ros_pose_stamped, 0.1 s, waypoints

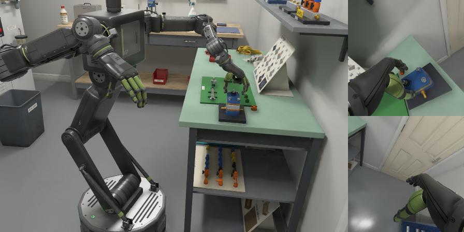R 342 -451 1137, 1 -1 -100, 100 0 1, 96, tips 15 -12 123, 21 106 124, 4 106 125, -13 107 122, -28 104 102. L 553 153 982, 0 1 -100, -97 -25 -1, 65, tips 15 -8 125, 23 -87 126, 6 -88 125, -10 -40 65, -22 -39 59. Base. Camera 785 -1161 1489, -34 83 -44, 92 39 2
right_pose: {position: {x: 0.3416, y: -0.4508, z: 1.1367}, orientation: {x: 0.707, y: 0.708, z: 0.000, w: 0.006}}
right_gripper: {position: 0.0960}
right_thumb: {thumb_x: 0.0150, thumb_y: -0.0120, thumb_z: 0.1231}
right_index: {index_x: 0.0211, index_y: 0.1057, index_z: 0.1242}
right_middle: {middle_x: 0.0040, middle_y: 0.1063, middle_z: 0.1253}
right_ring: {ring_x: -0.0125, ring_y: 0.1067, ring_z: 0.1216}
right_little: {little_x: -0.0281, little_y: 0.1044, little_z: 0.1022}
left_pose: {position: {x: 0.5527, y: 0.1530, z: 0.9821}, orientation: {x: -0.792, y: 0.611, z: 0.002, w: 0.005}}
left_gripper: {position: 0.0651}
left_thumb: {thumb_x: 0.0151, thumb_y: -0.0076, thumb_z: 0.1253}
left_index: {index_x: 0.0235, index_y: -0.0872, index_z: 0.1258}
left_middle: {middle_x: 0.0063, middle_y: -0.0882, middle_z: 0.1254}
left_ring: {ring_x: -0.0097, ring_y: -0.0402, ring_z: 0.0653}
left_little: {little_x: -0.0216, little_y: -0.0393, little_z: 0.0588}
base: {forward: 0.0000, left: 0.0000, turn_left: 0.000}

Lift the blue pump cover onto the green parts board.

right_pose: {position: {x: 0.3414, y: -0.4505, z: 1.1369}, orientation: {x: 0.707, y: 0.708, z: 0.000, w: 0.008}}
left_pose: {position: {x: 0.5529, y: 0.1532, z: 0.9647}, orientation: {x: -0.791, y: 0.611, z: 0.000, w: 0.003}}
left_gripper: {position: 0.0736}
left_thumb: {thumb_x: 0.0152, thumb_y: -0.0020, thumb_z: 0.1247}
left_index: {index_x: 0.0235, index_y: -0.0912, index_z: 0.1255}
left_middle: {middle_x: 0.0063, middle_y: -0.0913, middle_z: 0.1254}
left_ring: {ring_x: -0.0098, ring_y: -0.0405, ring_z: 0.0655}
left_little: {little_x: -0.0214, little_y: -0.0388, little_z: 0.0593}
